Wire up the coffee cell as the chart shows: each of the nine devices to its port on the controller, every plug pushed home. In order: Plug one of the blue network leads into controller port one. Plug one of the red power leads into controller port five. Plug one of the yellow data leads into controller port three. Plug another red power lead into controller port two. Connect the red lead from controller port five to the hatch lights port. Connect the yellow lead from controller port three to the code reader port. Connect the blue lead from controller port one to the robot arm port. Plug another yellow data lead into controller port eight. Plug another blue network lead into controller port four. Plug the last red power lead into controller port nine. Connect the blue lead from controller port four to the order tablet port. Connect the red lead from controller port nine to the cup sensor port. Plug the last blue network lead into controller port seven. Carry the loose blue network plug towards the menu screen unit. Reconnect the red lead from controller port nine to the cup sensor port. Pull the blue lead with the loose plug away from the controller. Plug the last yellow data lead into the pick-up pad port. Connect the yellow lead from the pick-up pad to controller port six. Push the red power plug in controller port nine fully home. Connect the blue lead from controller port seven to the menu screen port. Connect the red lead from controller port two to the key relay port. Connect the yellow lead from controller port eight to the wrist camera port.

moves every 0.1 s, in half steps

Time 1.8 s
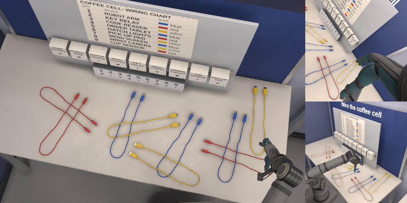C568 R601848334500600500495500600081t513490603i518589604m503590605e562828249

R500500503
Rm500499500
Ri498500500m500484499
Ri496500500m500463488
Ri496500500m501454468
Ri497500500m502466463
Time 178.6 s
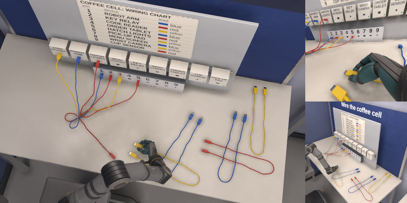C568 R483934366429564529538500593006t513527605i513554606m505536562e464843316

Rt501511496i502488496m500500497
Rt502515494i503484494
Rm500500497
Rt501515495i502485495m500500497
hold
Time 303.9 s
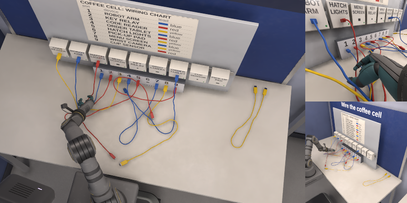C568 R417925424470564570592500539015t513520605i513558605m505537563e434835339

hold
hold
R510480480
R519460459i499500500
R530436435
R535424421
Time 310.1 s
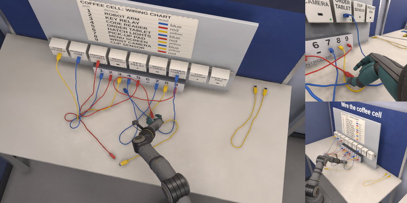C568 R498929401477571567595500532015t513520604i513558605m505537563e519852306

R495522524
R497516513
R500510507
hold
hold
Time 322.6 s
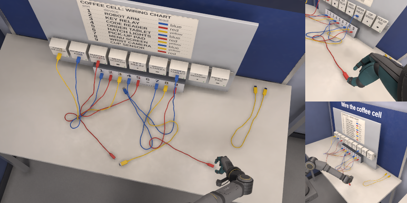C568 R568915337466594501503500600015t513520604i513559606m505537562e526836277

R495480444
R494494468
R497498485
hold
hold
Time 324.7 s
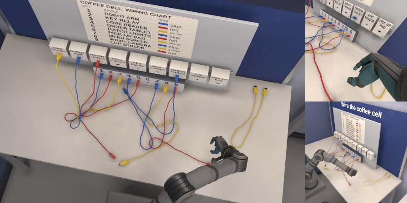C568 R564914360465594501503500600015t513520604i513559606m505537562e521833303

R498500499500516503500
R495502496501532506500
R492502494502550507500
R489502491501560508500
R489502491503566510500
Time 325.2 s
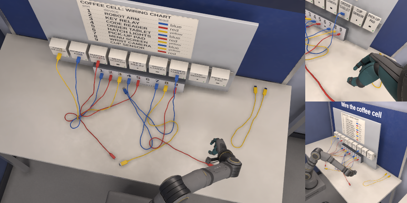C568 R563914359463592512532500595015t513520604i513559606m505537562e517829300

R490502490504568508500
R490504490504568508500
R487504490507568508500
R487504490507568508500
R486502492508568506500
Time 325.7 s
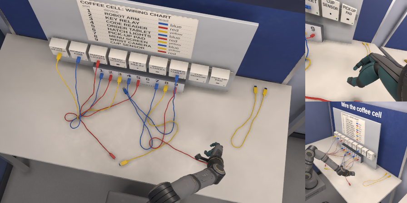C568 R561914358469589534574500567015t513520604i513559606m505537562e507823293

R486502492508568506500
R486504492506566505500
R487504490506558505500
R488504493505546504500
R491502495506540502500
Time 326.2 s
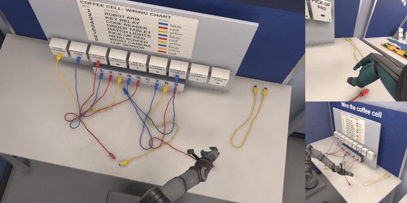C568 R558915356485586549595500530015t513520604i513559606m505537562e500821288

R492502497504536501500
R492502497504536501500
R492502497504536501500
R492504497506538502500
R492504497506542502500
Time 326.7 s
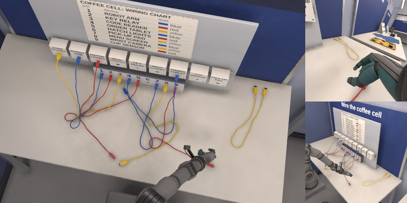C568 R557915356498584555600500504015t513520604i513559606m505537562e496820288

R491504495507552500500
R488504493507562498500
R485506493507568498500
R483506492507570498500
R484506495508570499500
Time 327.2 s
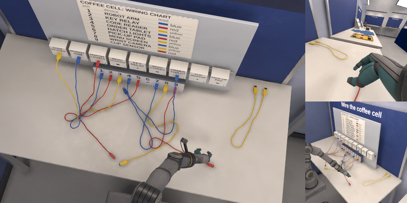C568 R555916355524580555592500460015t513520604i513559606m505537562e493821293

R482506497508570496500
R484506498508570496500
R483506499508568493500e474526566
R483504499506568492500
R483504499506568492500
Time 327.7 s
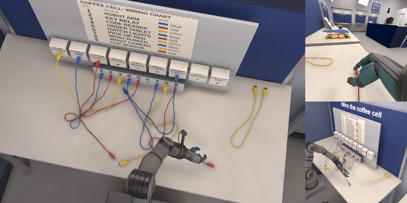C568 R552916354552575540561500421015t513520604i513559606m505537562e488825305

R484504501505568491500
R486506502503568492500
R486506502503568492500
R488506503502568491500
R488504503502568491500
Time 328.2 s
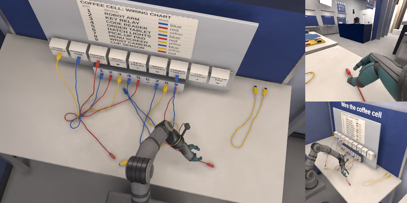C568 R549917353570571510515500401015t513520604i513559606m505537562e486834319

R488504503500568490500
R490506503500568490500
R493512502497566490500e542560550
R500524500496562492500e561560542
R505536496498550493500e566554533
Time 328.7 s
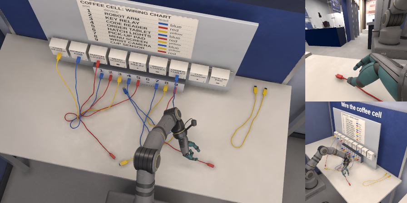C568 R548920352571565474467500406015t513520604i513559606m505537562e493846330

R512542494498532496500e555542520
R512538494e538528509
R508524496
hold
hold
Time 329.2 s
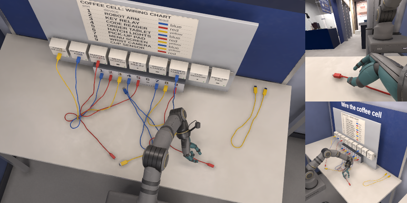C568 R549926351569564467457500410015t513520604i513559606m505537562e501853333

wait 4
R503500500
hold
hold
hold
R520502490502498501500
R540504478502496501500
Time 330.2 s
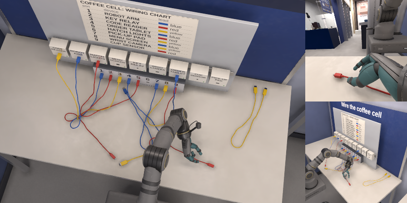C568 R551926351569564468458500409015t513520604i513559606m505537562e501852333

R560512468500494500500
R564520466500492500500
R556530470
R541536479e530512498
R524532488500498500500e526514500
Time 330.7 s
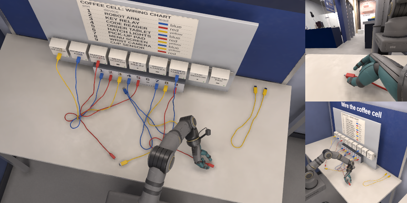C568 R562931345570564470461500408015t513520604i513559606m505537562e506853332

R512526494
R504516498
hold
hold
hold
Rt500503500i500496500
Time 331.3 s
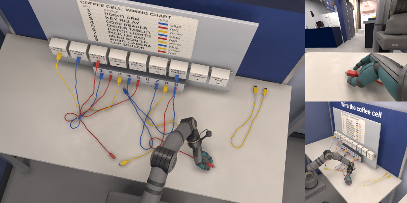C568 R563934344571564471462500408015t513520604i513559606m505537562e508855333

Rt500505500i500494500
Rt500505500i500494500
Rt500504500i500494500
Rt500504500i500493500
Rt500504500i501493500
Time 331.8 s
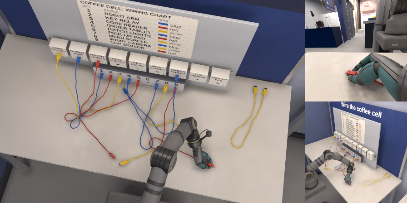C568 R563934344571564471462500408004t513527605i513549606m505537562e508855333

Rt500504500i501493499
Rt500503499i501495498
Rt500507498i501492497m500500498
Rt501512496i502488495m500500497
Rt501513496
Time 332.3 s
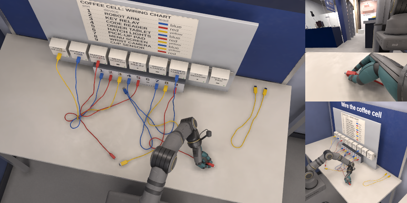C568 R563934344571564471462500408002t513527605i514547606m505537560e508855333

Ri502488496m500500497
hold
Rm500500497
hold
hold
R491470505500496500500t502513496m500500498
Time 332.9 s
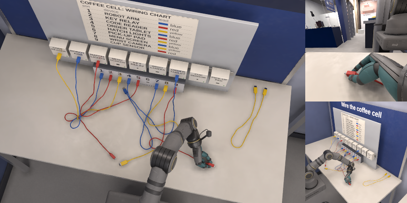C568 R563934344571564471462500408002t512527604i514547606m505537556e508855333

R482440514500492500500
R474420530500480500500
R473422545501468498500m500500498
R474436553500458500500
R479450557498454499500
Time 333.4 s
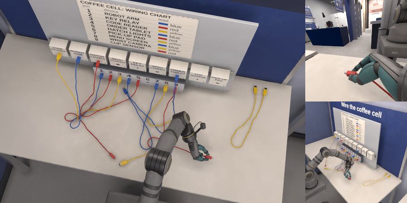C568 R558920351575565483478501403002t513528604i514547606m505537554e502845328

R482462557498452499500
R485468556500452500500
R486470555500452500500
R487470556500452500500
R486470557500452500500
